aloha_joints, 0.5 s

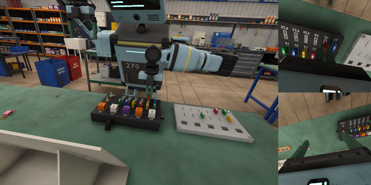R joints 20 136 43 114 -37 92 -133, 350 -253 335, 0 0 -100, 0 100 0, 110. L joints 118 32 -84 119 -88 95 -92, 410 99 80, 0 0 -100, 0 100 0, 8. Torso joints 381. Base. Camera 969 126 371, -89 -12 -44, -17 98 6
[2.062, 0.560, -1.474, 2.084, -1.533, 1.656, -1.614, 0.07, 0.349, 2.381, 0.754, 1.997, -0.646, 1.597, -2.314, 1.00, 0.381, 0.000, 0.000, 0.000]

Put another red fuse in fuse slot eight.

[2.038, 0.561, -1.492, 2.084, -1.565, 1.639, -1.617, 0.00, 0.348, 2.382, 0.753, 1.996, -0.647, 1.597, -2.314, 1.00, 0.381, 0.000, 0.000, 0.000]
